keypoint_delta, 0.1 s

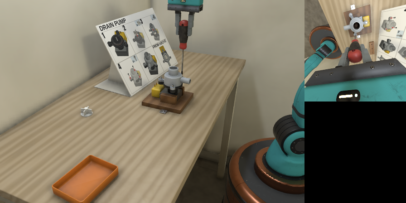R 110 264 1005, 0 100 0, -91 0 43, 32. Camera 526, 0 48 88, 100 0 0

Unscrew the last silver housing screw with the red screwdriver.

R500504500478500488522500512
